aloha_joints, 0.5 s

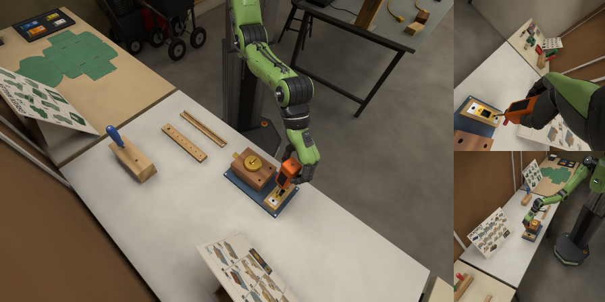R joints 39 3 65 -65 -26, 699 -206 235, 8 -30 -95, 95 32 -2, 36, tips 15 20 124, 21 71 125, 4 71 125, -12 71 121. Torso joints 936. Base. Camera 928 -480 806, -51 18 -84, 32 95 1
[0.686, 0.050, 1.138, -1.135, -0.448, 0.37, 0.015, 0.020, 0.124, 0.021, 0.071, 0.125, 0.004, 0.071, 0.125, -0.012, 0.071, 0.121, 0.936, 0.000, 0.000, 0.000]

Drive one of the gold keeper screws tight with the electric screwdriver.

[0.689, 0.051, 1.129, -1.131, -0.449, 0.22, 0.018, 0.056, 0.112, 0.020, 0.050, 0.119, 0.005, 0.061, 0.122, -0.011, 0.066, 0.120, 0.936, 0.000, 0.000, -0.001]
